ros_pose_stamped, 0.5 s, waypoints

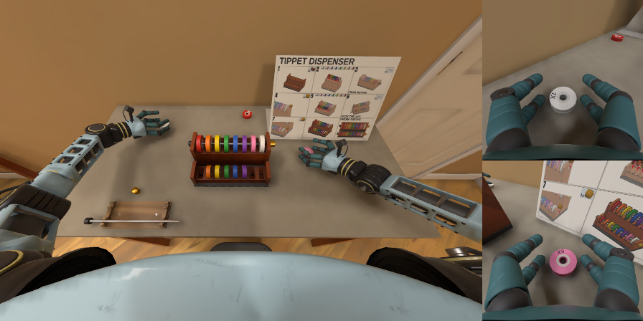R 490 -263 34, 76 53 -37, 57 -82 -1, 57, tips 19 -36 131, 19 36 131, -19 37 131, -19 -37 132. L 642 351 34, 70 -63 -34, -67 -74 0, 57, tips 19 37 131, 19 -37 131, -19 -36 131, -19 37 130. Base. Head 0 58. Camera 122 0 541, 53 0 -85, 0 -100 0
right_pose: {position: {x: 0.4896, y: -0.2631, z: 0.0339}, orientation: {x: -0.792, y: -0.242, z: -0.534, w: 0.171}}
right_gripper: {position: 0.0566}
right_thumb: {thumb_x: 0.0185, thumb_y: -0.0364, thumb_z: 0.1312}
right_index: {index_x: 0.0186, index_y: 0.0364, index_z: 0.1312}
right_middle: {middle_x: -0.0186, middle_y: 0.0366, middle_z: 0.1310}
right_ring: {ring_x: -0.0186, ring_y: -0.0365, ring_z: 0.1315}
left_pose: {position: {x: 0.6416, y: 0.3510, z: 0.0338}, orientation: {x: 0.765, y: -0.295, z: 0.535, w: 0.205}}
left_gripper: {position: 0.0572}
left_thumb: {thumb_x: 0.0186, thumb_y: 0.0365, thumb_z: 0.1309}
left_index: {index_x: 0.0186, index_y: -0.0368, index_z: 0.1310}
left_middle: {middle_x: -0.0186, middle_y: -0.0364, middle_z: 0.1307}
left_ring: {ring_x: -0.0186, ring_y: 0.0367, ring_z: 0.1305}
base: {forward: 0.0000, left: 0.0000, turn_left: 0.000}
head: {pan: 0.001, tilt: 1.014}

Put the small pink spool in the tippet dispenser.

right_pose: {position: {x: 0.4884, y: -0.2652, z: 0.0275}, orientation: {x: -0.792, y: -0.241, z: -0.533, w: 0.171}}
right_gripper: {position: 0.0495}
right_thumb: {thumb_x: 0.0185, thumb_y: -0.0330, thumb_z: 0.1307}
right_index: {index_x: 0.0186, index_y: 0.0330, index_z: 0.1309}
right_middle: {middle_x: -0.0186, middle_y: 0.0333, middle_z: 0.1306}
right_ring: {ring_x: -0.0186, ring_y: -0.0331, ring_z: 0.1312}
left_pose: {position: {x: 0.6416, y: 0.3509, z: 0.0338}, orientation: {x: 0.765, y: -0.295, z: 0.535, w: 0.205}}
left_gripper: {position: 0.0577}
left_thumb: {thumb_x: 0.0186, thumb_y: 0.0367, thumb_z: 0.1309}
left_index: {index_x: 0.0186, index_y: -0.0367, index_z: 0.1310}
left_middle: {middle_x: -0.0186, middle_y: -0.0367, middle_z: 0.1308}
left_ring: {ring_x: -0.0186, ring_y: 0.0370, ring_z: 0.1305}
